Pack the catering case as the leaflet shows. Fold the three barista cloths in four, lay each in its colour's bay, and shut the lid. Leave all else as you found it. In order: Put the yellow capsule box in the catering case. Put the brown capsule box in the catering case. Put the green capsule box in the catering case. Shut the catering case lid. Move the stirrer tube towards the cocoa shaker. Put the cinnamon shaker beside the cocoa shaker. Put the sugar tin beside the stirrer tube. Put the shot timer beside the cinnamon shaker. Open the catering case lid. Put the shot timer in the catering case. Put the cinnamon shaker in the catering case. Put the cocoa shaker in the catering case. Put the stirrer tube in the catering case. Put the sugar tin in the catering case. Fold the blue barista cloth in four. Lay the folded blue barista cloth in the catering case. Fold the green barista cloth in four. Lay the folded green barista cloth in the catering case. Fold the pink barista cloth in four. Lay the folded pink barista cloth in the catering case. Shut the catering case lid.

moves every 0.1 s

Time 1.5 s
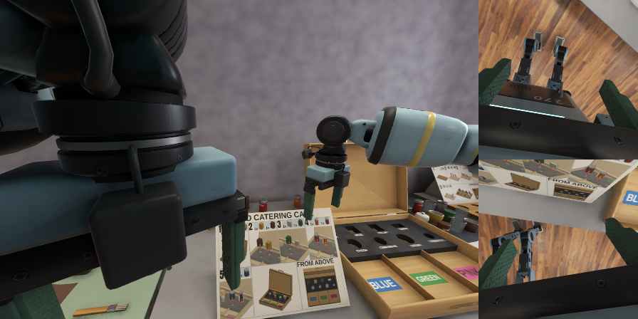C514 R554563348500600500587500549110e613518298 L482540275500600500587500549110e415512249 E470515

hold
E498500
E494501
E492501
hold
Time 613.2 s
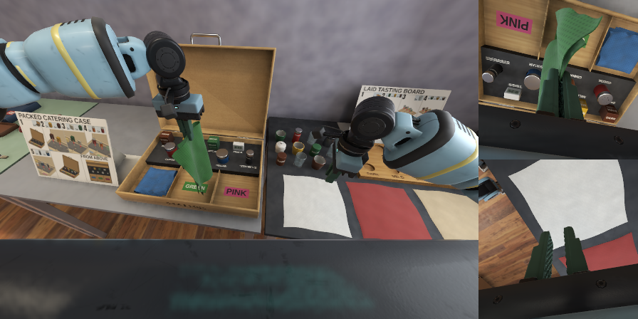C548 R568605322501600500536499593015e626567275 L460583343500600500401500513003e396526300 E500549

L502511505
L502512503500501500500
L502513501
L503512500e502502502
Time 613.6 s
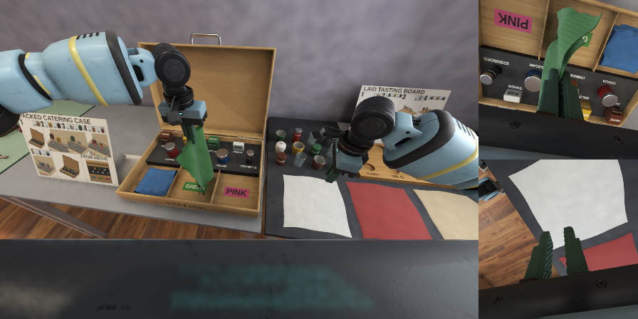C548 R568605322501600500536499593015e626568275 L461587344500600500401500514003e397529302 E500549

L504512499
L505511499
L506511499
L506511499
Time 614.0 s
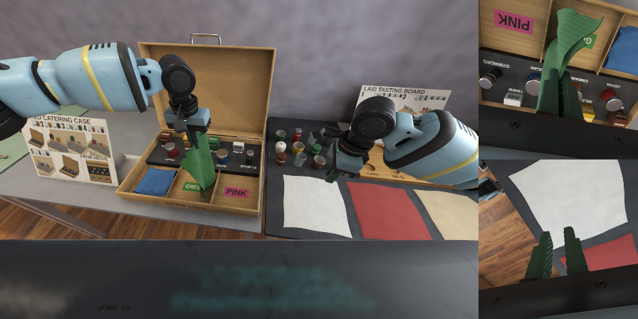C548 R568605322501600500535499593015e626567275 L463593344500600500401500514003e398531303 E500549

L505510499
L503506499
hold
hold
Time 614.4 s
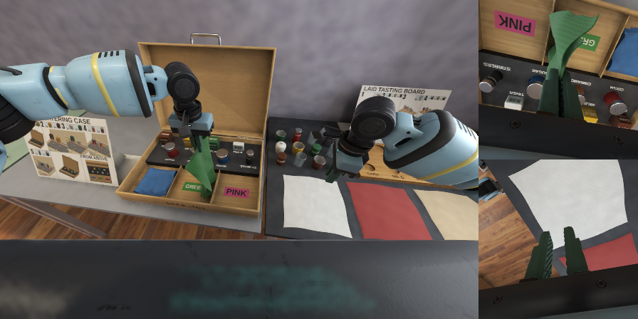C548 R568605322501600500536499593015e626567275 L464596343500600500401500514003e399532303 E500549

hold
hold
hold
hold
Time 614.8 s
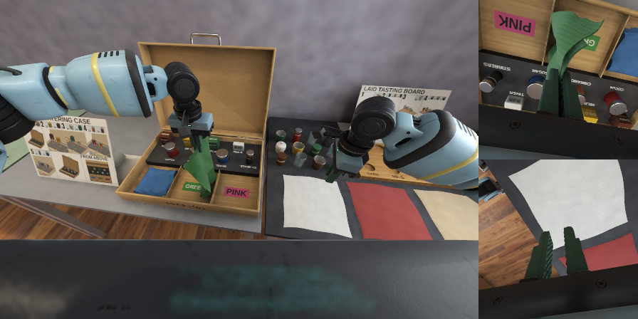C548 R568605322501600500536499593015e626567275 L464596343500600500401500514003e399532303 E500549

hold
hold
hold
hold
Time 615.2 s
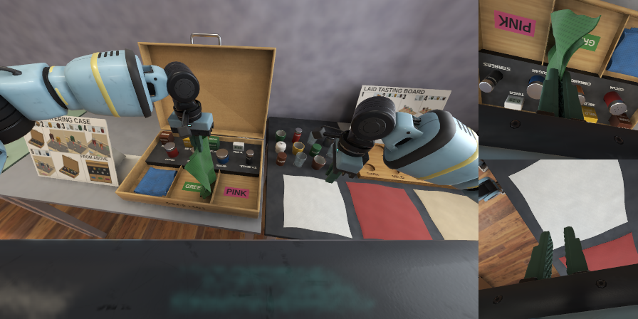C548 R568605322501600500536499593015e626567275 L464596343500600500401500514003e399532303 E500549

hold
hold
L499496501
L499491501
L498489500
